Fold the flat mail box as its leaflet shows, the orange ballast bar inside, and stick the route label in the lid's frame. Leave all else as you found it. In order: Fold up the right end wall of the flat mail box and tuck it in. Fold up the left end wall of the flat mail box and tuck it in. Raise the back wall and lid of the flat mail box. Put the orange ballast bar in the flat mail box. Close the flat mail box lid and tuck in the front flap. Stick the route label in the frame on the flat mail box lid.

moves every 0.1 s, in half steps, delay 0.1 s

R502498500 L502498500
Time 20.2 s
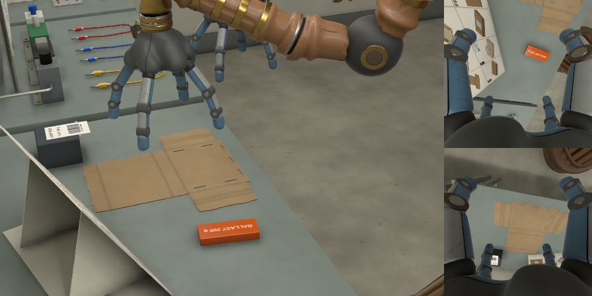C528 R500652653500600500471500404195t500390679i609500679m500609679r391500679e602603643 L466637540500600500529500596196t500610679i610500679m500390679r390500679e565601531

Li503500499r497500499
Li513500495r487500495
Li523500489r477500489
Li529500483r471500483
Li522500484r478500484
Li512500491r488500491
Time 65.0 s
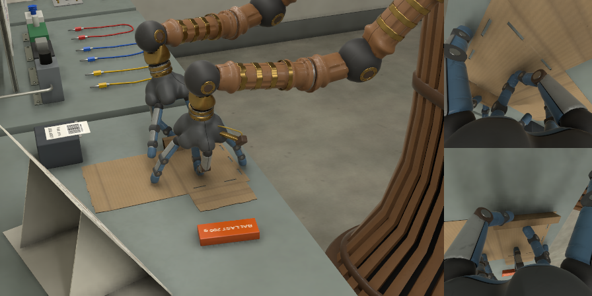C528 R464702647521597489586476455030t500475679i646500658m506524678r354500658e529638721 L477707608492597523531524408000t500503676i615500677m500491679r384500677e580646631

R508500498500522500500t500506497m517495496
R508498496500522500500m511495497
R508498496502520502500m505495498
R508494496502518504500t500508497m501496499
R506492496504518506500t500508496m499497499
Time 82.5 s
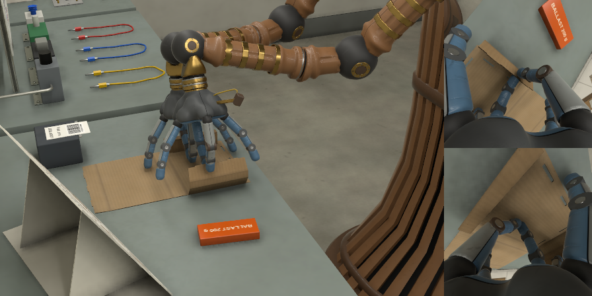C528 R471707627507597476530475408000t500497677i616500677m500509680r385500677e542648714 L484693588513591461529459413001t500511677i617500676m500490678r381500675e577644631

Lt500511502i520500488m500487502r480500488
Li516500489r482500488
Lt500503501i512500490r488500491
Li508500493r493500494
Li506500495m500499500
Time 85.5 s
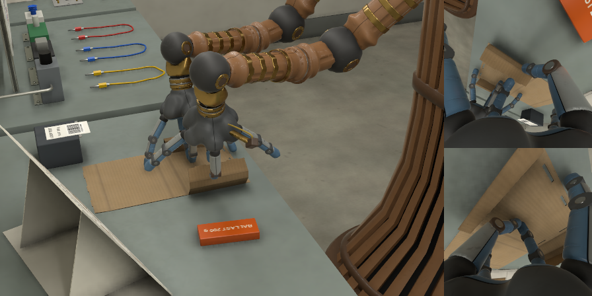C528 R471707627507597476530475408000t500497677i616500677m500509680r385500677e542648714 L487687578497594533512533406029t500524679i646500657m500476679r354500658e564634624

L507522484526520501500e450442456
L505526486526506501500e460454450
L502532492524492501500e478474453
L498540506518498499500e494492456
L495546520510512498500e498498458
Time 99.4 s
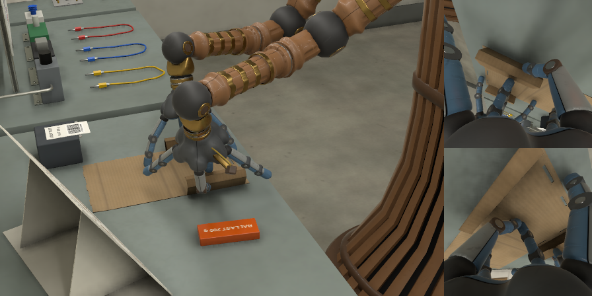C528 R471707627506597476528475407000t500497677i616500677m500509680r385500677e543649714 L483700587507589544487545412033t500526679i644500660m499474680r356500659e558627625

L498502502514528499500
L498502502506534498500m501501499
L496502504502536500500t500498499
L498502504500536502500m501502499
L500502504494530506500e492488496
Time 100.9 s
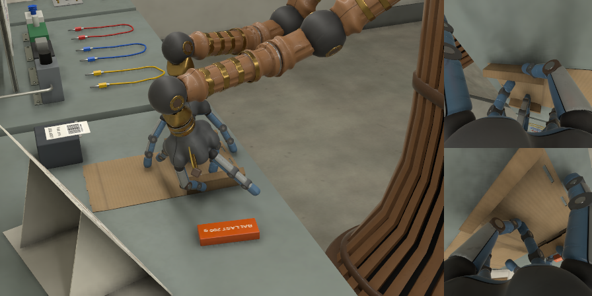C528 R471707627506597476528475407000t500497677i616500677m500509680r385500677e543648714 L483701588524591533446541426031t500525679i644500660m497474679r356500659e555624618

L498498502514478491500
L500498502516478491500m507505498
L498498504520484491500t500498499
L498496504524494489500m503505498
L498496504516506493500m501504498
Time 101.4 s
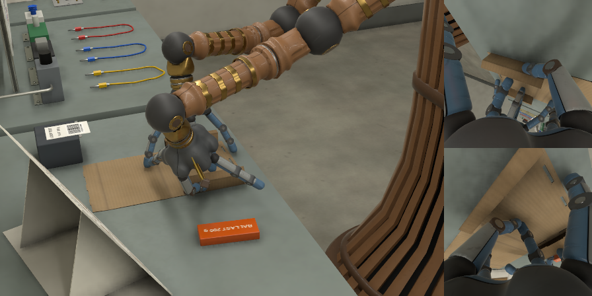C528 R471707627506597476528475407000t500497677i616500677m500509680r385500677e543648714 L482700589524584549463555425031t500526679i644500660m504475679r356500659e551619609

L500498504504516498500m500504498
L502498504498522502500t500496498m499504498
L502500504498522504500m499504498
L502502504494518508500
L502502506488514512500t500495498
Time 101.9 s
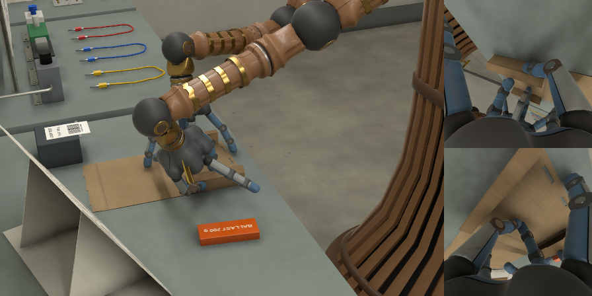C528 R471707627506597476528476407000t500497677i616500677m500509680r385500677e543648714 L482699588534580549454560434032t500526679i644500660m500475679r356500659e548612598

L502502506484512511500
L502504506484510511500t500495498
L504506506481510515500m506505497e521534567
L504506506479508519500m508506497
L502504506485506513500t500496498m508506497
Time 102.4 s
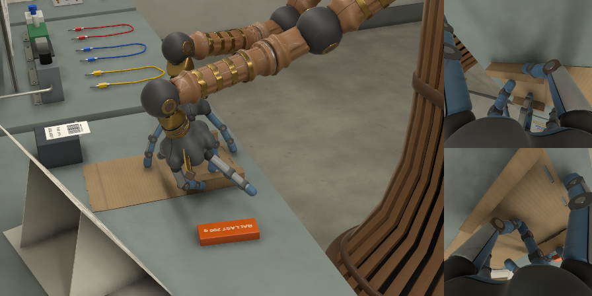C528 R471707627506597476528476407000t500497677i616500677m500509680r385500677e543649714 L483700589529589535443545431031t500525679i644500660m495474679r356500659e552621614

Lm509507497
L500504502498504502500m510507497
Lm511507497
hold
Lm512508497
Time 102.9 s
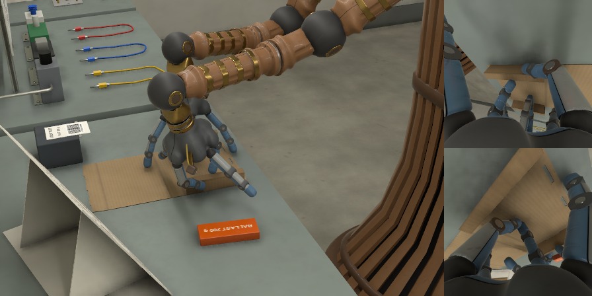C528 R471707627506597476528475407000t500497677i616500677m500509680r385500677e543649714 L483701589525593528439537430031t500524678i644500660m494474679r356500659e556625620

Lt500497499m513508497
L502502500498502504500m514508496
L502502500494502506500m515508496
L504502500492502508500t500498499
L504504498492502508500m516509496
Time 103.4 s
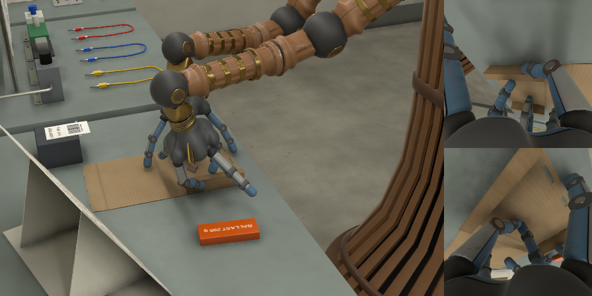C528 R471707627506597476528475407000t500497677i616500677m500509680r385500677e543649714 L483701589523594527439535429030t500524678i644500659m495474679r356500659e557626622

Lm517509496
Lm518509496
L500504498498502502500t500497499
Lm519509495
Lm520510495
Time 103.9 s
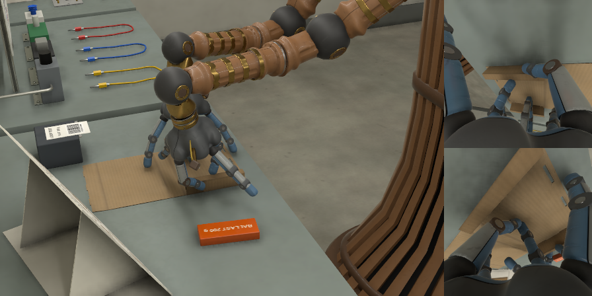C528 R471707627506597476528475407000t500497677i616500677m500509680r385500677e543649714 L483701589520595524439531427031t500525679i644500659m495474679r356500659e559628624

L502504496500502502500m521510495
L502504494500500500500m522510495
L502504494498500502500m522510495
Lm523510494
L504504496496502504500
L504506496494502504500m523510494
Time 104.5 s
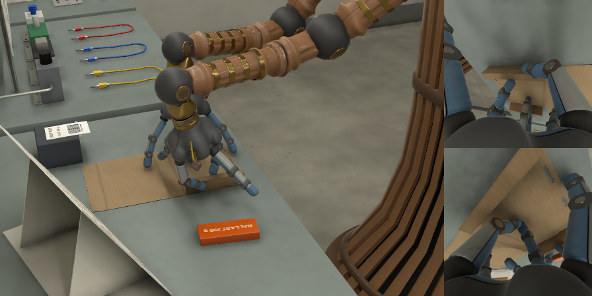C528 R471707627506597476528475407000t500497677i616500677m500509680r385500677e543649714 L483701589519595524440531426031t500525679i644500659m497474679r356500659e559628624

L504506494496504504500m524510494
hold
Lm525511493
hold
Lm526511493
L502508498
L500508500m527511493
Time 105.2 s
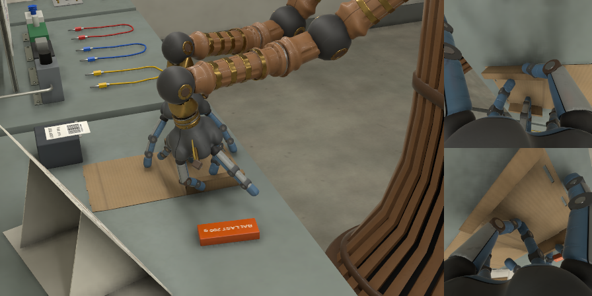C528 R471707627506597476528475407000t500497677i616500677m500509680r385500677e543649714 L483701589518596523440529426031t500525679i644500659m497475679r356500659e560629625

L500508504t500496498
L500506506m527511492
L500508506m527511492
L500508506
Lm527511492
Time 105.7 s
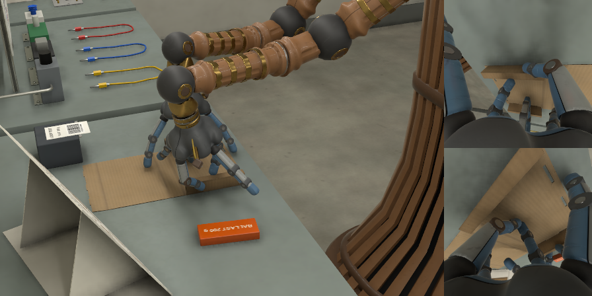C528 R471707627506597476528476407000t500497677i616500677m500509680r385500677e543649714 L483701589518596523441529425031t500526679i644500659m498475679r356500659e560629626

L502506502t500494497m528510492
R506496498
R504472502 Lt500493497
R497444514498500500500 Lm517508494
R495430532496500498500 Lt500500501m499501500
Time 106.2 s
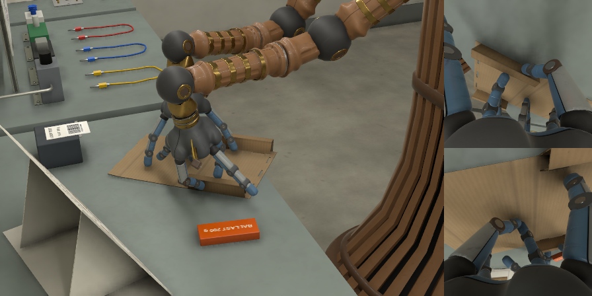C528 R471705627506597477528476407000t500496677i616500677m500509680r385500677e543649714 L482702590518596522440529425020t500522677i644500659m524482673r356500659e560630626

R488450558490500496500 Lt500504502m483494506
R479482579486500495500 L504498500500500500500t500504502m477492507
R475500589484500493500 Lt500503501m481493505
R475506587484500493500 Lm487495503
R484524563486498495500 Lm494496501
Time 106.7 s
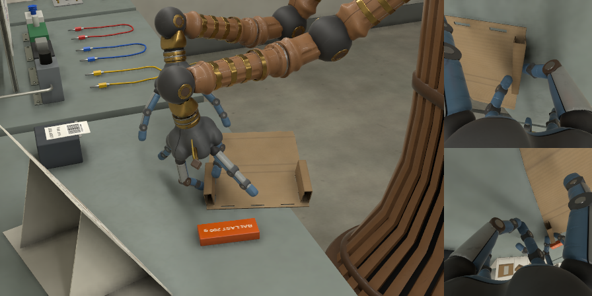C528 R466695644509594467527465410000t500496677i616500677m500509680r385500677e545651723 L483702590518596522439528426027t500524679i644500659m506478678r356500659e561630626

R493538532490500498500 Lm497498501
R500528506
R504512494500500500500 Lm500501500
R506502488
R506498488
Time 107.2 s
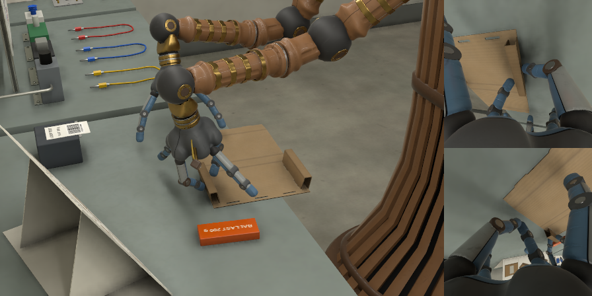C528 R464701652512591459526458413000t500496677i616500677m500509680r385500677e548653727 L483702590518596522439528426031t500525679i644500659m499474679r356500659e561630626

R504498490
R504498490
R504498490
R504498492
hold
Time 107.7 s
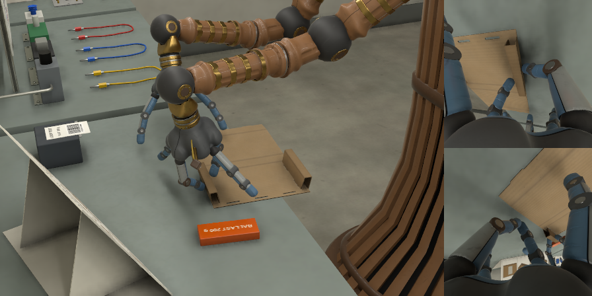C528 R465701649512591460526458413000t500496677i616500677m500509680r385500677e548652726 L483702590518596522439528426030t500525679i644500659m500475679r356500659e561630626

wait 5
R502498500
hold
hold
R494482508498500500500 L504500500496502504500
R481466515494500498500 L504500502492502508500
R471452521490500498500 L506500504488502512500
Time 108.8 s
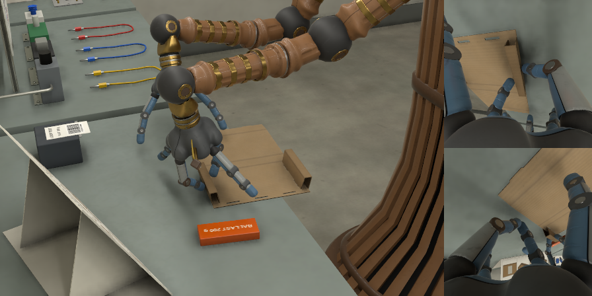C528 R464700649512590459526457413000t500496677i616500677m500509680r385500677e547652726 L483702590517596521438527426030t500525679i644500659m500475679r356500659e561631627

R463444525488500496500e457470516 L506502502483504513500
R451448524488500496500 L506502502483504515500
R441458520488500498500 L508502504483504513500e535524527
R444470512490500498500 L508502502486504511500
R450478508492500498500 L506502502488504512500
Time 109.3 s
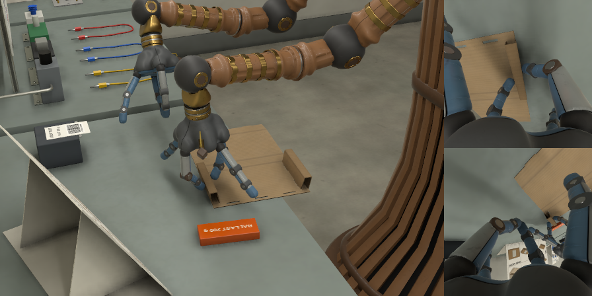C528 R452687655515585450524448418000t500496677i616500677m500509680r385500677e537645730 L483703590505600506434508425030t500525679i644500659m500475679r356500659e572639635

R462486505494500498500 L504502500492502508500
R476490503496500500500
R490494502
R500496500498502502500 L504498500
R504498498
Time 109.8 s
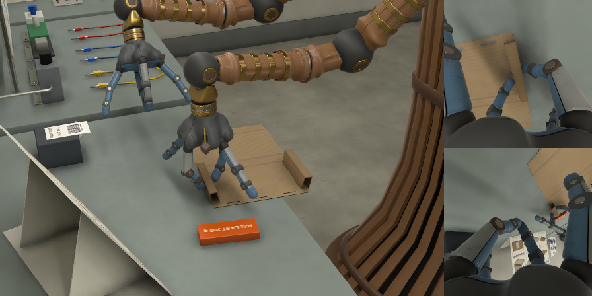C528 R442684657517582446524443421000t500496677i616500677m500509680r385500677e528637729 L483704590500600500432499426030t500525679i644500659m500475679r356500659e577642637

hold
hold
hold
Lt500494500i502500498m500506500r498500498
Lt500490500
Lt500495500m500506500
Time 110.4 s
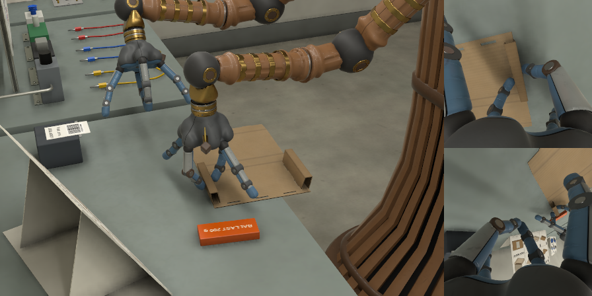C528 R442684657516582445523442422000t500496677i616500677m500509680r385500677e529638730 L483704590500600500432500426025t500522679i644500659m500477680r356500659e577642637

Lt500499498i502500498m500505497r499500499
Lt500497496i499500500m500510494r501500501
Lt500493495i495500504m500513492r505500504
Li493500506m500510494r508500507
Lt500492496i494500505r509500507
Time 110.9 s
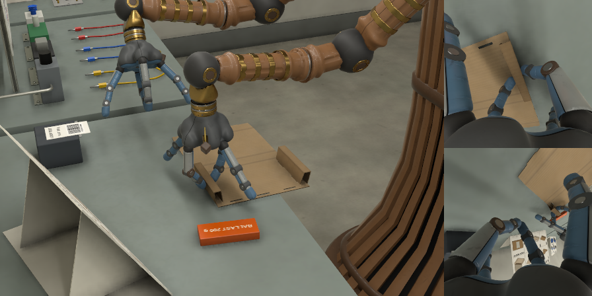C528 R442684657516582445523442422000t500496677i616500677m500509680r385500677e529638730 L483704590500600500432500426020t500520678i639500664m500481678r358500662e577642637

Li495500503m500508497r508500506
Li496500503r508500505
Li498500501
L502498498500496500500t500491495m500511494r505500503
L502498498500488500500r506500503
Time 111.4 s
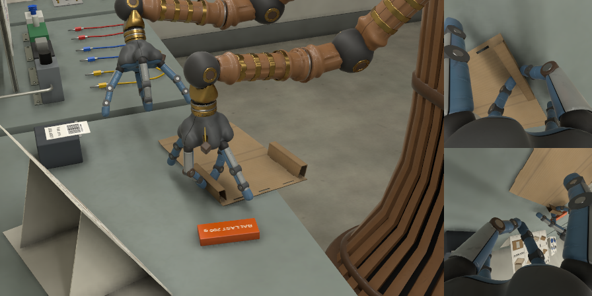C528 R442684657516582445523442422000t500496677i616500677m500509680r385500677e529638730 L483704590500600500433500426017t500519678i629500671m500482678r372500671e577642637

L504498500500480500500t500490495i497500502m500512493r506500503
L504498500500474500500i495500503r505500503
L504498500500470500500m501511494r505500503
L504498500500470500500e490490510
L506500498500470500500i498500501m502511494r502500501
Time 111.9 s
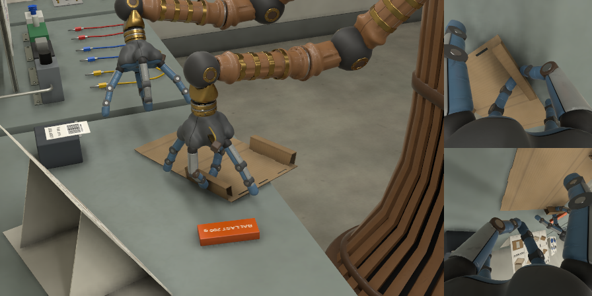C528 R442684657516582445523442422000t500496677i616500677m500509680r385500677e529638730 L484703590500600500451500413016t500519678i625500673m499483677r380500676e576641639

L506498500500470500500
L508498500500470500500i498500501
L512498500500470500500e498492512
L514498501498470500500e499492514
L514498503498472500500i498500501e500494512
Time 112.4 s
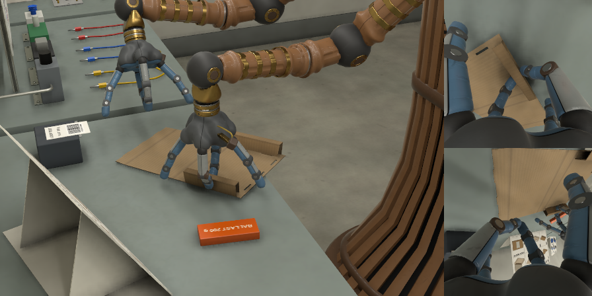C528 R442684657516582445523443422000t500496677i616500677m500509680r385500677e529638730 L486703591500600500479500402016t500519678i623500674m499483677r381500676e576640642

L516498503500470500500
L514498501500470500500
L514500501500470500500
L514500501500470500500
L514498501500470500500
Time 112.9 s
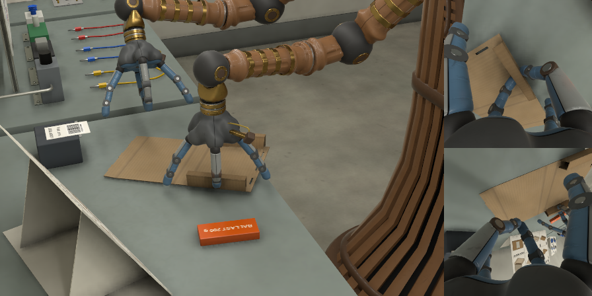C528 R442684657516582445523442422000t500496677i616500677m500509680r385500677e529638730 L489704591500600500508500400016t500519678i621500675m500483677r381500676e578640646

L512498502500470500500e493490514
L512498502500470498500e491488514
L510498502500472498500e492488510
L506498500500472500500
L504498498500476500500
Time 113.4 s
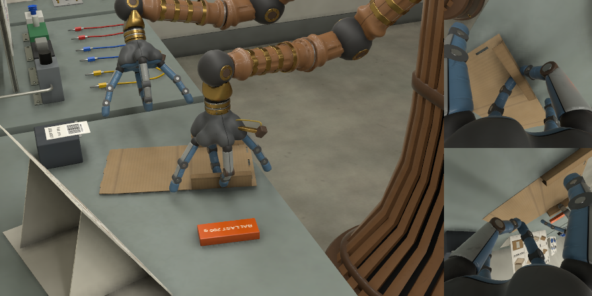C528 R442684657516582445523442422000t500496677i616500677m500509680r385500677e529638730 L491703592500600500536500407016t500519678i621500675m500483677r381500676e578639650

L504500498500482500500
L502500498500486500500
L502498498500490500500
hold
hold
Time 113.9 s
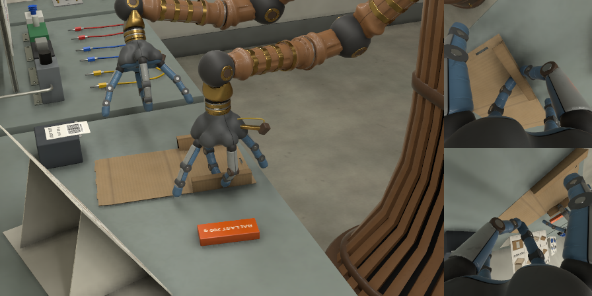C528 R442684657516582445523443422000t500496677i616500677m500509680r385500677e529638730 L491704592500600500549500413016t500519678i621500675m500483677r381500676e577637651

Rt500514491i499500500m500473482r501500501
Rt500519488i489501505m500476485r509501505
Rt500526486i466502512m499491496r536502513
Rt500530484i439504514m499505503r562503514
Rt500529484i430504507m499513506r562503508
Rt500519487i451503501m499508503r551502500 Lt500490494i498500500m502510495
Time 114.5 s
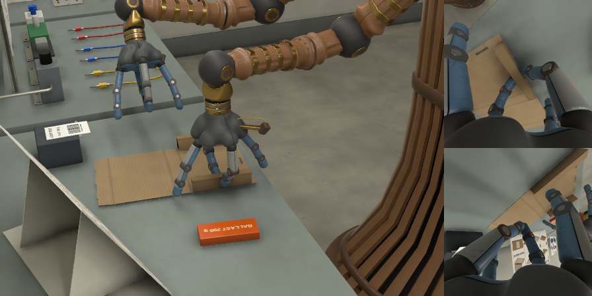C528 R442684657516582445523443422000t500511672i572503691m500521686r428502691e529638730 L491704592500600500549500413016t500519678i621500675m500483677r381500676e577637651

Rt500509494m500504501
Ri496501500m500503501r509500499 Li498500501m501510495
Ri497500497m500493496r504499497 Li497500501
Rt500495503i492497482m500496483r507498483
Rt500480513i493496459m501498461r505497460
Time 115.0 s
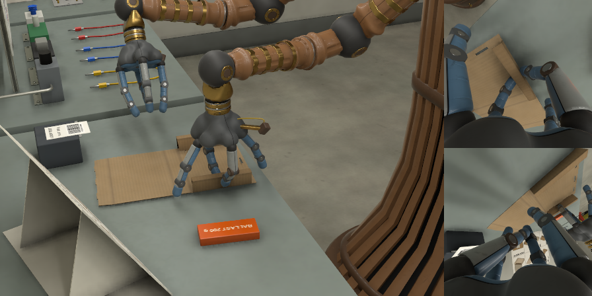C528 R442684657516582445523442422000t500522665i534505688m499528687r467503688e529638730 L491704592500600500549500413016t500518677i617500676m500482677r381500676e577637651

Rt500483511i499496450m501506450r499497450
Rt500479513i508498463m501503458r491498463
Ri507499485r491499483
Ri506499497m500504494r494500494
Ri503500498
